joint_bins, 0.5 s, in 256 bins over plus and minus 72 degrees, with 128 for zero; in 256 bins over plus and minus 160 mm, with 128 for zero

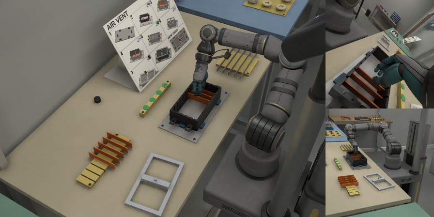R joints 97 61 90 100 -21 89 -90, 350 -133 928, -8 6 -99, -1 100 7, 11, tips 12 27 104, 20 51 105, 5 51 105. Torso joints 473. Base. Camera -81 847 1922, 37 -60 -71, -86 -51 -2

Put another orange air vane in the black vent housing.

109 121 133 136 134 108 148 38 128 128 128 128 128 128 128 128 128 129 128 128 128
